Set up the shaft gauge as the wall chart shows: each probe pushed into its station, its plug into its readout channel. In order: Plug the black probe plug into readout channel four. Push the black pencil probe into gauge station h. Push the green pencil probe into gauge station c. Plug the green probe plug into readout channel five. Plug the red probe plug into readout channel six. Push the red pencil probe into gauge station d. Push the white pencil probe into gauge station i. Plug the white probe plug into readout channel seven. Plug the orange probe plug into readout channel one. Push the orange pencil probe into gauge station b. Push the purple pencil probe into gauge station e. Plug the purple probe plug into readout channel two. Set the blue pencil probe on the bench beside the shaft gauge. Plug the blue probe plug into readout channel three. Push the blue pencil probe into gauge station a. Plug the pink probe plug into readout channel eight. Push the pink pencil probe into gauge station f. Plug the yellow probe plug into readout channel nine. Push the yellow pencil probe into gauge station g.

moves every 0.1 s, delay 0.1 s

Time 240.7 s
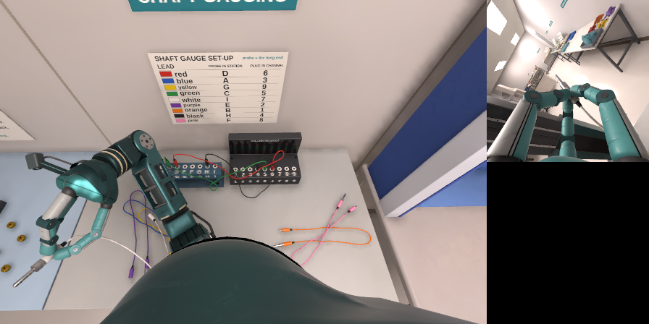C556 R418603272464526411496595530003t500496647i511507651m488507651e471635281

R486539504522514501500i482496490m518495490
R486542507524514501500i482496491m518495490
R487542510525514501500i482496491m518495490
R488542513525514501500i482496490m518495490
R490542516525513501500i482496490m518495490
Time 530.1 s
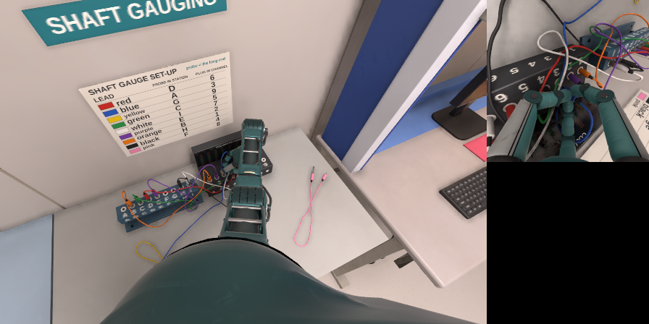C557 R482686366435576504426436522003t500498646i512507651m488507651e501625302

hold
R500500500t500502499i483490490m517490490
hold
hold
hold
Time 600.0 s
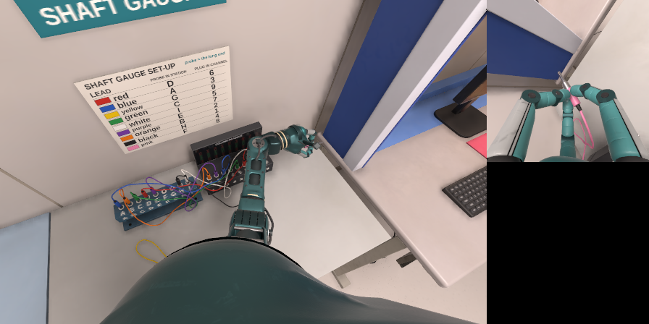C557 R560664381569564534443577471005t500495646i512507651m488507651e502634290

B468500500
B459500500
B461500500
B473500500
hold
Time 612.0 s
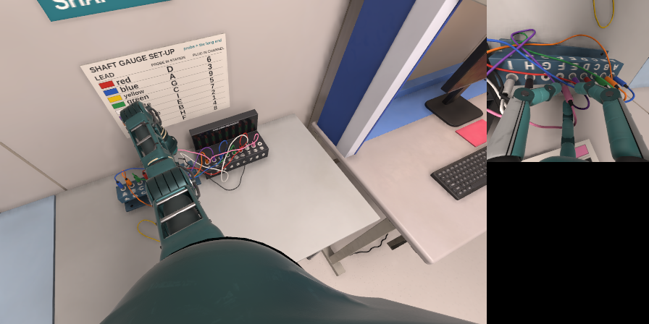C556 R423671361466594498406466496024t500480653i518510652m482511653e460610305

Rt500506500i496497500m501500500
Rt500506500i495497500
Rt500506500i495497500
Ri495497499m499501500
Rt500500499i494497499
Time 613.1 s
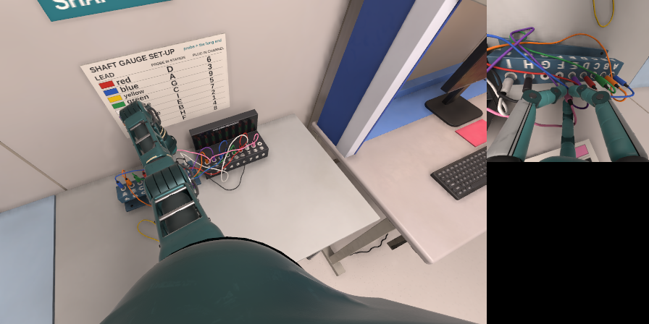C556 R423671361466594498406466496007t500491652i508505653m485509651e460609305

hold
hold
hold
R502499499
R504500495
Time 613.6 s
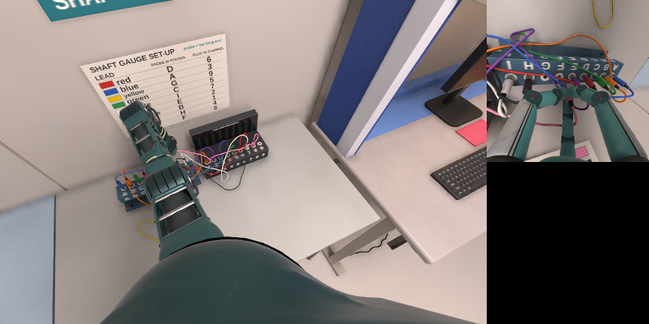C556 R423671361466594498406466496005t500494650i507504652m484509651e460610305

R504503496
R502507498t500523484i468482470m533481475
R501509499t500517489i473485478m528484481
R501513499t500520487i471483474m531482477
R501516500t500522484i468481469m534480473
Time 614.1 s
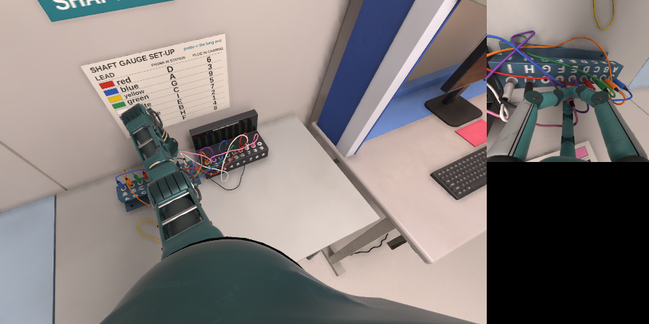C556 R423672360465594499406465496004t500496649i507504651m484509651e461613304

R501517500t500523483i466480467m536479471
R501520500
R500523500m535480472
R500525499t500521485
R499526499
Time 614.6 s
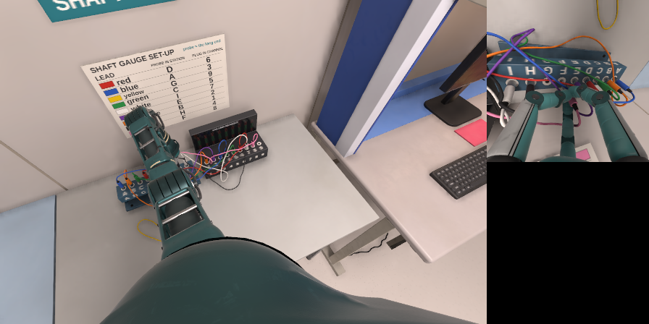C556 R423675362464593500407464495001t500499646i508505652m485509650e460612306

R498524498
Rt500517488m532481475
hold
R496520498
hold
hold
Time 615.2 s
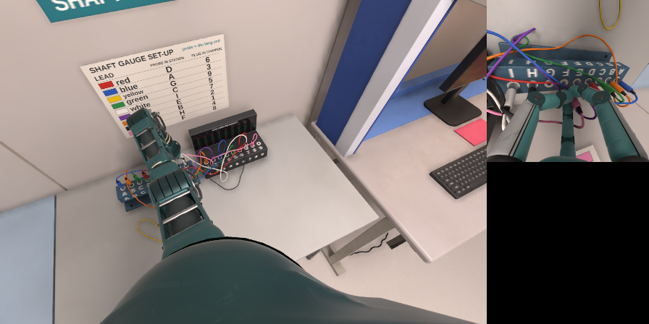C556 R423676362464593500407464496001t500501646i509505652m487508649e460612306

R496515498
R496511497
R496507498
R496503498
R495501498
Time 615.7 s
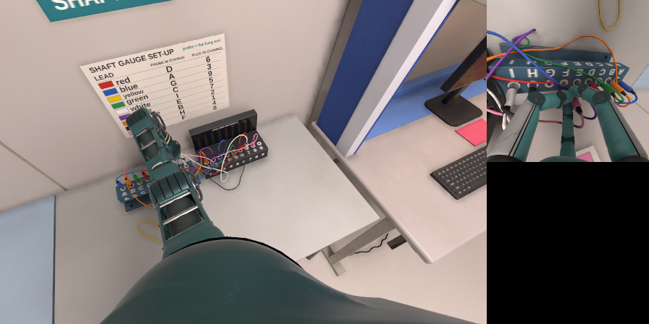C556 R424675360465594499406465496001t500501646i509505652m486508650e461613304

R495500498
R495499498m533481473
hold
Rt500517487i463479465
hold
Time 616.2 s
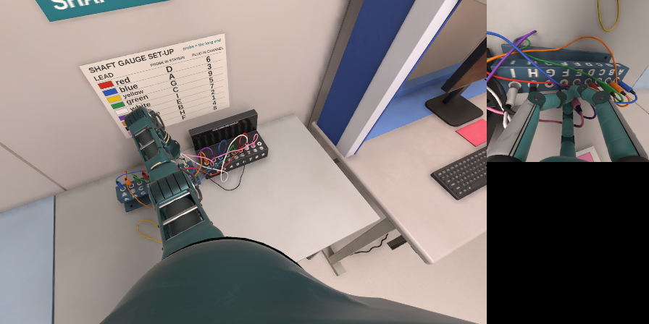C557 R425675360466594498406466497001t500501646i509505652m486508651e461613303

hold
hold
R495500499t500514489i467481470m530482476
Rt500500498i481489486m518490489
Rt500484504i501501497m502499499
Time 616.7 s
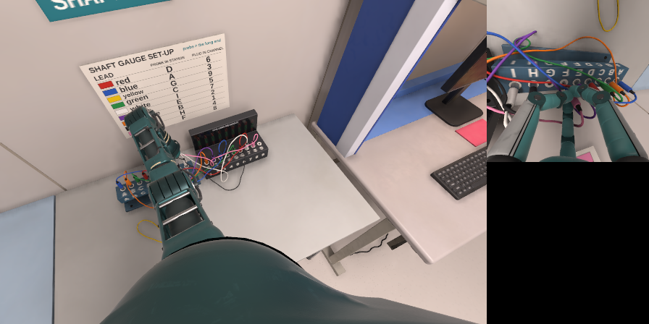C557 R425674360466594498406466497001t500500646i509505652m486508651e461613303

Rt500479506i509505500m496502502
Ri509505501m495503502
Ri508505501
Ri503502501m497502501
Rm498501500
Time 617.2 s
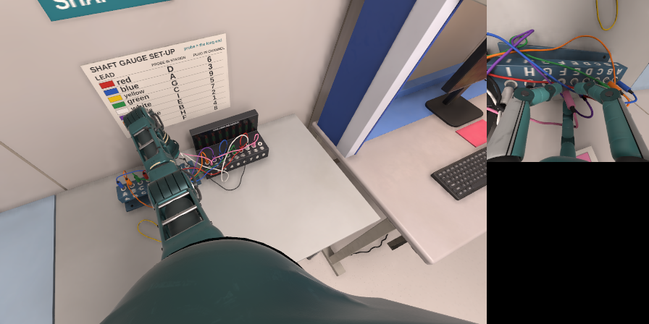C556 R424674360466594499406466496026t500480652i519511653m481511653e461613303

R501499500i499499500
R500497500
R499496500
R499496501m501500500
R499496502
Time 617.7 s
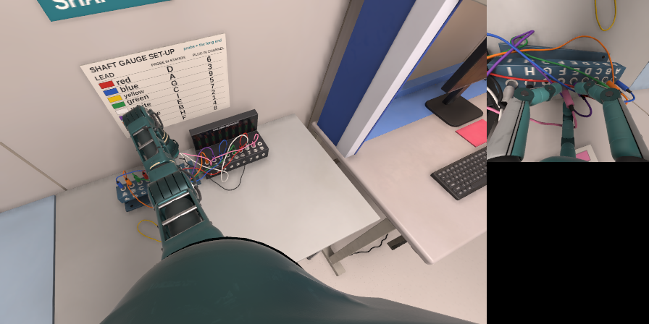C556 R424673360466594498406466496026t500479652i518511653m481511653e461613303

R499496502
R499495502m501500500
R499495502
R498496502
hold
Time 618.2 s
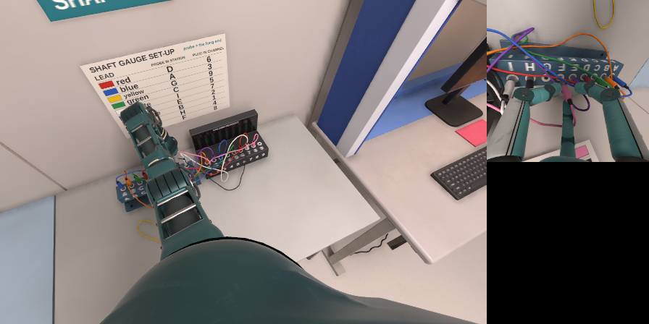C556 R423671361466594498406466496024t500479652i518511653m483510652e460611304

hold
hold
hold
Rm498501500
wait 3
Rm498501501
hold
hold
Rt500505500i495497500m503498500
Rm504498500
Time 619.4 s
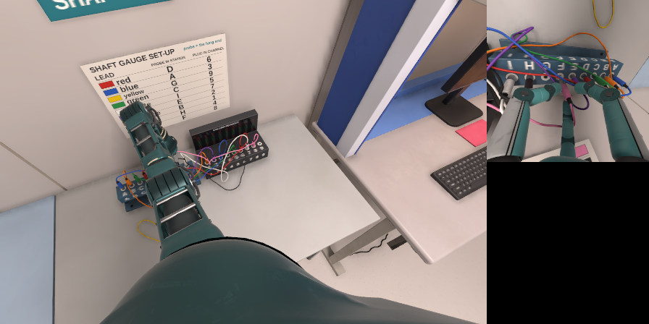C556 R423671361466594498406466496025t500480652i518511653m482510653e460611304

Rt500505500i495497500m504498500
Rt500505500i495497500m504498500
Rt500505500i495497500m504497500
Rt500501500i495497500m499500500
Rt500505498i494496497m506497497
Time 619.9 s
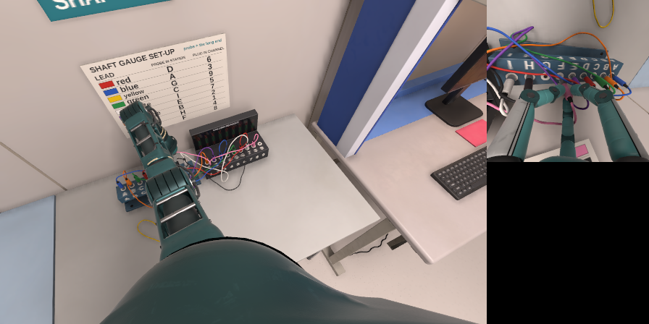C556 R423671361466594498406466496011t500487653i511507654m487508653e460611304

Rt500517491i479488486m522488487
R500501500t500524486i471483477m530483479
Ri472484478
R500500500
hold
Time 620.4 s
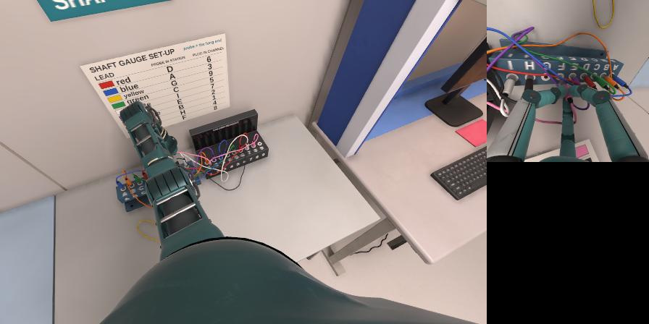C556 R423671361466594498406466496007t500489652i509505653m488507652e460611304

hold
R500500499
R501500498
R501504499
R500507500
R500510499t500522486i471484476m530483477
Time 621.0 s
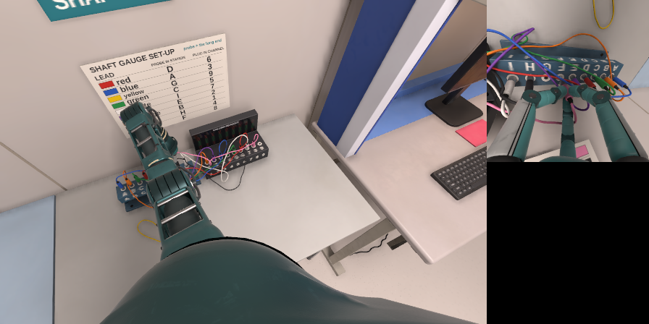C556 R424671361466594499406466496006t500490652i509505652m488507652e460611304

R500512499t500525483i469482472m533481473
R500512500t500528481i466480468m536479469
R500513500t500528480i465480467m537479467
R500515499
R500518499
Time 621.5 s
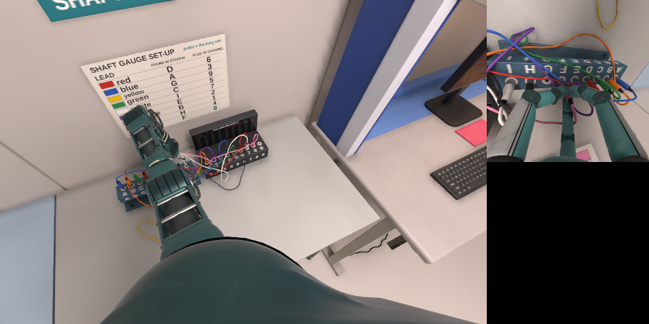C556 R423675361465594499406465496006t500490651i509505652m488507652e460611305

R499517500
R500515499
R499516499
hold
hold
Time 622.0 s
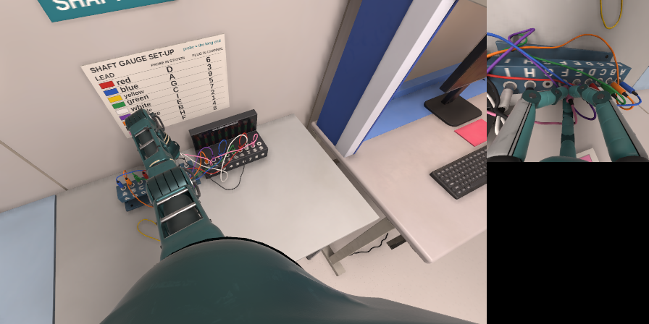C556 R423677362465594500407465495005t500491650i509505652m488507652e459611306

R499511499
R499508499
R499505499
R499502499
R499500499
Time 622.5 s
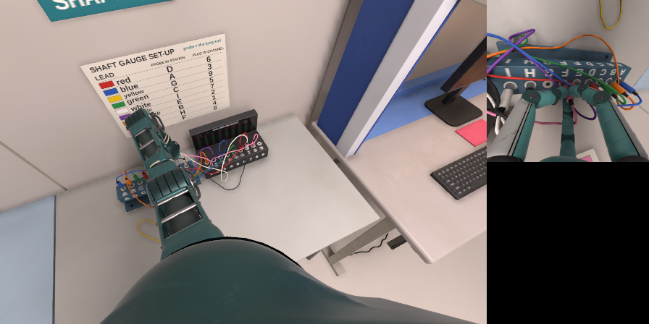C556 R424676361465594499406465496005t500492650i509505652m488507652e460612304

R499499500
hold
R499499500
Rt500524485i468481472m534480472
Rt500519489i473484479m529483479
Rt500522487i471483476m532482476
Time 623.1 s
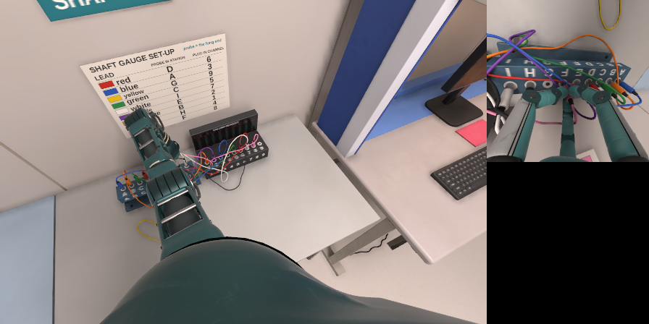C557 R424676360466594498406466496006t500491651i509505652m487507653e460611304

R499499500t500525484i467481471m535480471
Rt500526482i467481469m536479469
Rt500518488i475485479m528484479
R500500500t500501497i493496493m510494493
Rt500490501i507504500m496502499
Rt500488502i509505501m494503500
Rt500489503i510506502m494503501
Rt500496501i508505501m495503501
R501498500i503502500
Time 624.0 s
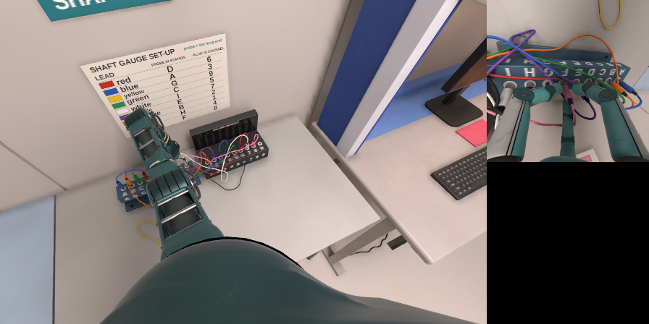C556 R424676360466594498406466496024t500478653i518510652m483510652e461612304

R501496500t500501500m496502500
R502490500i499499500
R503484500m497502501
R504480501
R505480501m498501501
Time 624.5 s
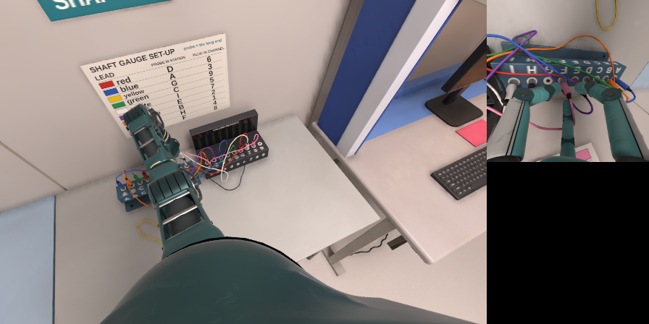C556 R425671360466594498406466496026t500479653i519511652m481511652e462613303

R504484501
R502490501
R501495500i499500500
Rm501500500
Rm502499500
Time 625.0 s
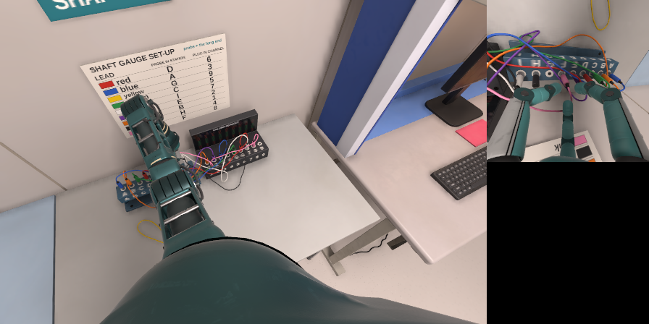C557 R426665360466594499406466496027t500479653i519511652m480512653e462613304

hold
hold
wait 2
R494492503502500501500t500499500i501501500m499500500
R486484504504500503500
R473482501505502505500
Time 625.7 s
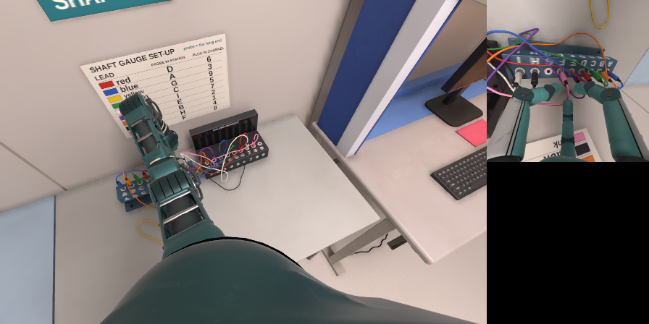C557 R425663361465593500407465495026t500479653i518511652m481511653e462612304

R462484496504504506500
R453486490504506507500
R450488485503507508500
R449491479501508508500
R451493476500509507500
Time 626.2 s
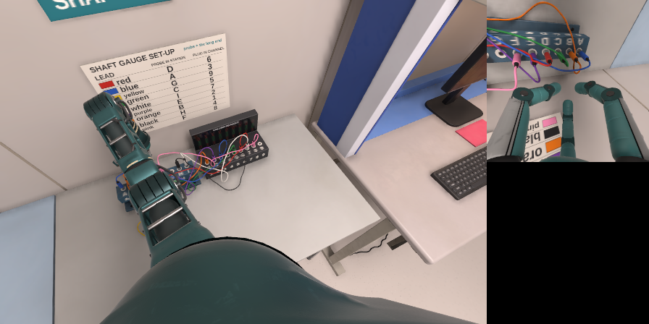C557 R402655357454588511411453502027t500478653i519511652m481511653e454610300

R454497471499510507500
R457501467498510507500
R463508461497510506500
R469515458496511505500
R478523456495511503500
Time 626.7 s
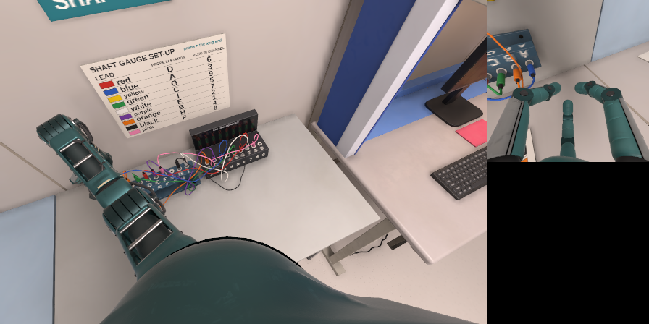C556 R377657336447583518420444522027t500478653i519511652m481511653e443612288

R487528455495511501500
R496532455495511500500
R501533456495510500500
R506533456495510500500
R510532456495510499500
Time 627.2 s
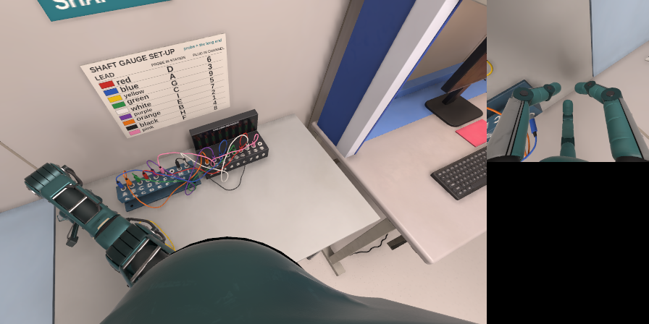C556 R374674312450584521427446543027t500478653i519511652m481511653e446625273

R512529454495510498500
R513526453495510498500
R514522451494510499500
R514519450494510499500
R514515449494510499500
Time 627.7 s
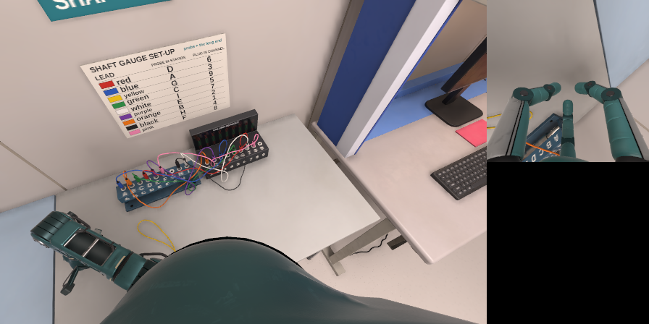C556 R382687286457588522436453561027t500478653i519511652m481511653e456636259

R515511448494510499500
R516508448493509498500
R518507448493509497500
R520505449493508496500
R522503450493508495500
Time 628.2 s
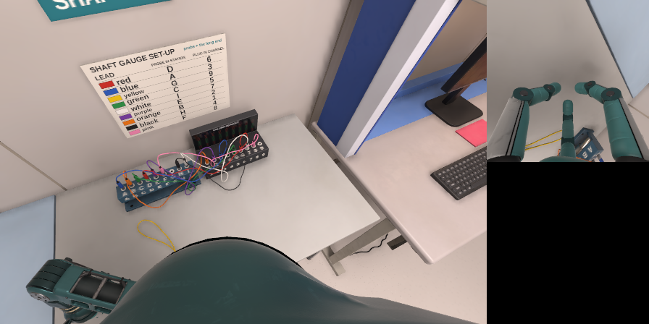C556 R390692260464591520446463575027t500478653i519511652m481511653e464642250

R525502452493508495500
R528502454492507494500
R531502455492507492500
R532502456493506491500
R534502457493506491500
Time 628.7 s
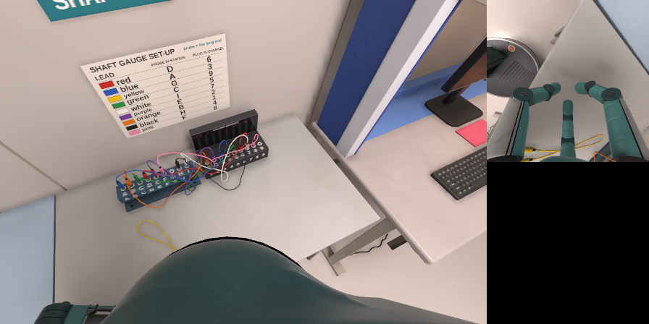C556 R408693231480597511454481587027t500478653i519511652m481511653e476646243

R535502460493505490500
R533501465494504491500
R529501470495504492500
R524502477496503493500
R519501484497502494500
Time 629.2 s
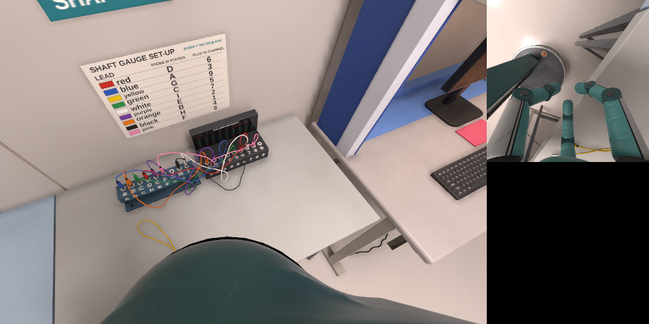C556 R424694214495600503459495591027t500478653i519511652m481511653e483647241

R512500489497502496500
R507500493498501498500
hold
R501501499
hold
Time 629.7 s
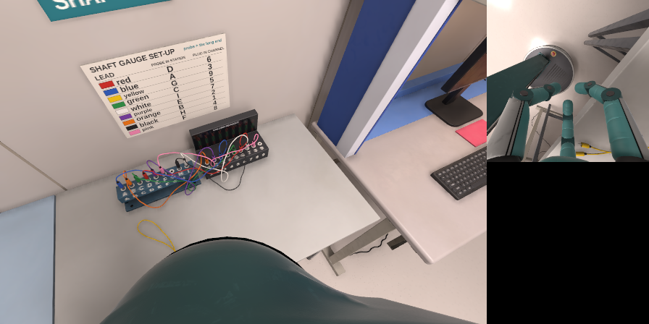C556 R429694210500600500461500592027t500478653i519511652m481511653e485648241

hold
hold
B499500495
B497500487
B494500477
B492500467
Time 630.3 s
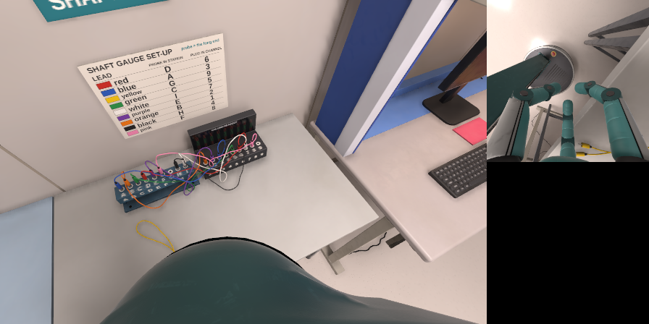C557 R429694209500600500461500592027t500478653i519511652m481511653e486648240

R500500500 B490500458
B489501451
B487501444
B485501438
B483501432
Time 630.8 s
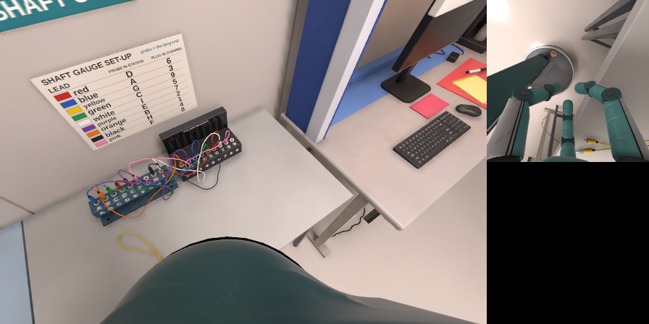C557 R429694210500600500461500592027t500478653i519511652m481511653e486648240

R501499500 B482501427
B482501423
R500500500500501500500 B482501420
B481502419
B480502419
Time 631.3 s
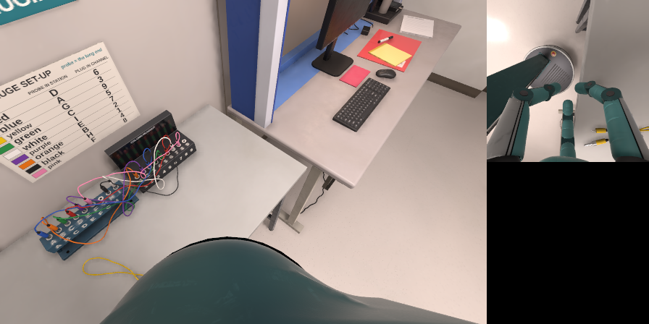C556 R429694210500600500462500592027t500478653i519511652m481511653e486648240

B481502420
B482502422
B482501425
B483501430
B484501434
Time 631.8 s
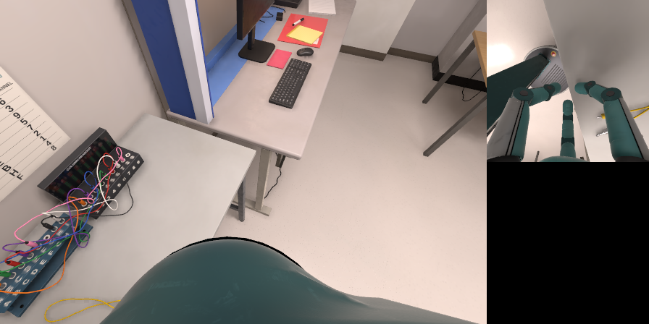C556 R429694210500600500462500592027t500478653i519511652m481511653e486648240

B486501440
B487501447
R500500500 B489501454
B491501463
B494501472
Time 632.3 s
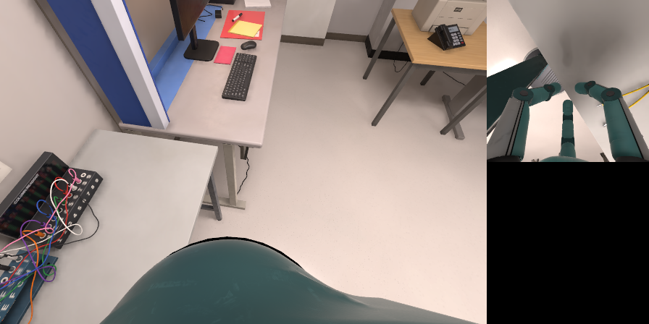C556 R429694210500600500462500592027t500478653i519511652m481511653e486648241

R500500500 B496500481
B498500490
R500500500500499500500 B502500501
B509501513
B519501526
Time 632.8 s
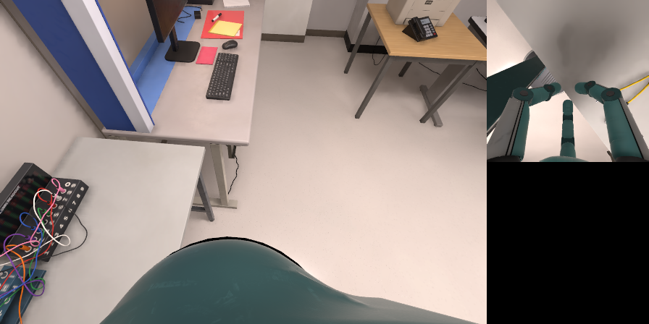C556 R429694210500600500461500592027t500478653i519511652m481511653e485648242

B529501536
R499500503 B537502546
B543502557
R499500501 B549503564
B553504571
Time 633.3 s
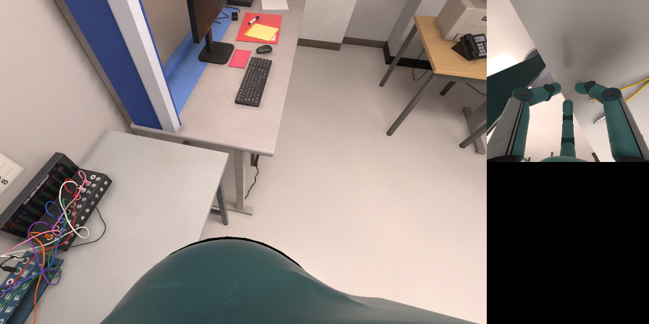C557 R429694210499600500461500592027t500478653i519511652m481511653e484648243

B556504574
B556504573
B555504573
R500500500 B552504570
B548503563
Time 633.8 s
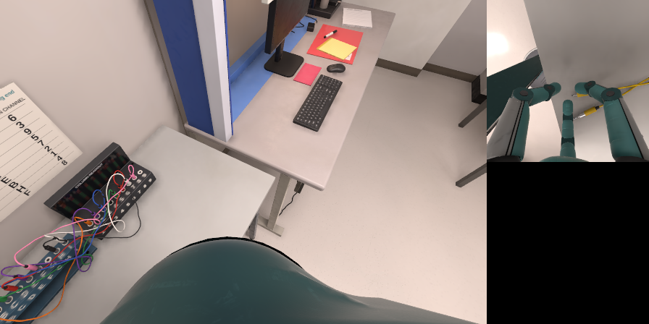C557 R429694209499600500461500592027t500478653i519511652m481511653e484648242

B542503555
B534502547
B526502535
B517501522
B508501509
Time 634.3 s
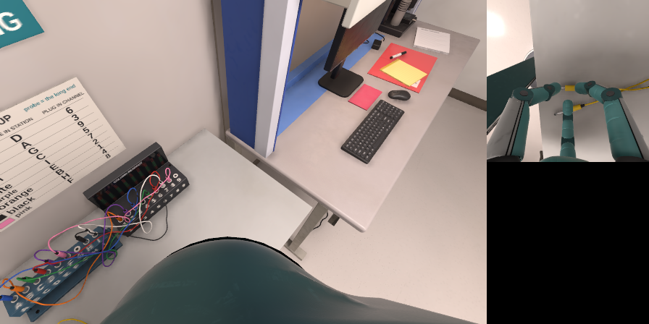C557 R429694209500600500461500592027t500478653i519511652m481511653e486648240

R500500499
hold
hold
hold
R500500501
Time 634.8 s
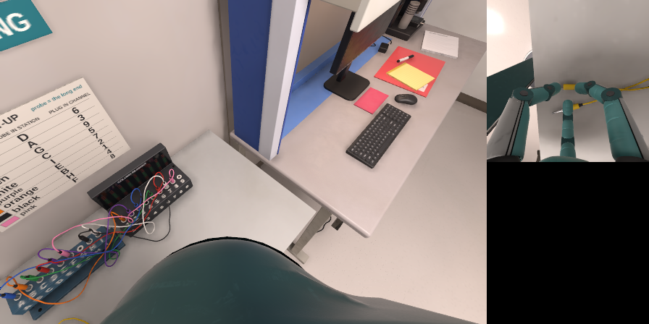C556 R429694210500600500461500592027t500478653i519511652m481511653e485648241

hold
hold
hold
R500500500 B500500500
R500500502
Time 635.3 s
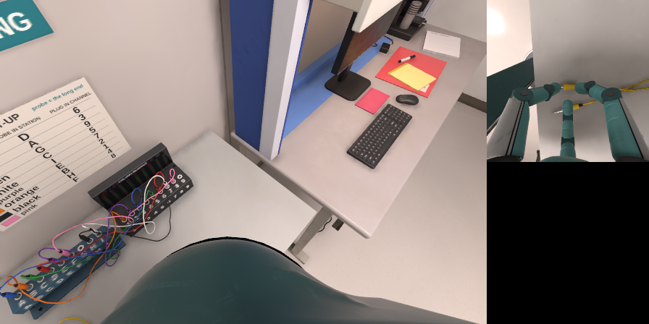C556 R429694210500600500461500592027t500478653i519511652m481511653e485648241

R500500503
R500500503
R500500502
R500500502
R500500502
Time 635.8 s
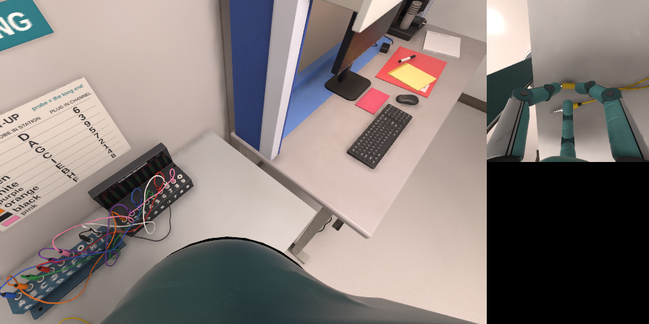C557 R429694211500600500461500592027t500478653i519511652m481511653e486648241

R500500502
hold
hold
hold
hold
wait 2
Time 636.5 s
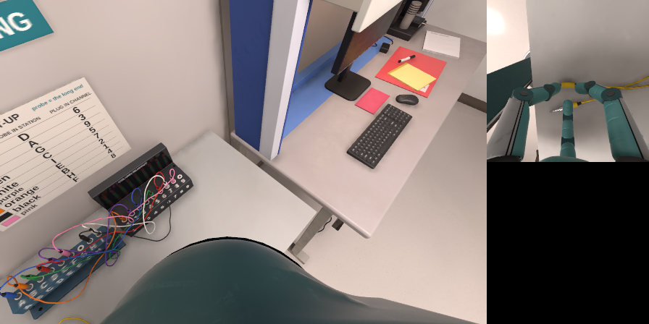C556 R429694211500600500461500592027t500478653i519511652m481511653e486648241

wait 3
R500509501500501499500
R499518501500502499500
R499520500
R500517500
R500513500
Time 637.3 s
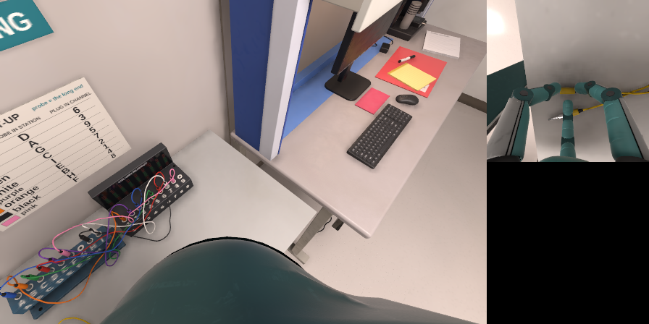C556 R429702212501600500462500593027t500478653i519511652m481511653e486648241

R500510500
R500505500
hold
Rt500499500
hold
Rt500503500i498499500m502499500
Rt500505500i496498500m504498500
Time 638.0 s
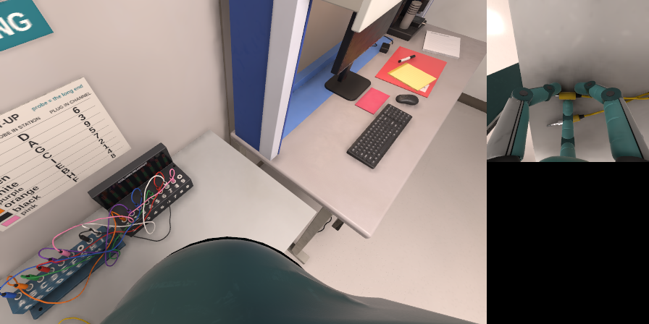C556 R428704212500600500463500593027t500478652i519511652m481511652e486648241

hold
Rt500505500i496498500m504498500
Rt500505500i496498500m504498500
Rt500499500i496498500m499500500
Rt500504498i495497497m506497497
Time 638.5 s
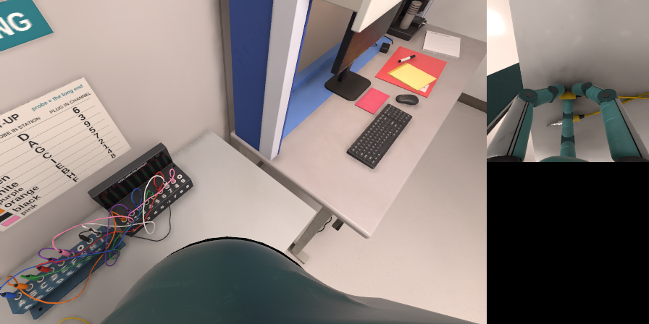C556 R428704212500600500462500593017t500484653i514508653m484509653e486648241

Rt500513493i484491490m517490490
Rt500521488i475486482m527485482
Rt500520488i474485481m530483479
Ri479488483m529483479
hold
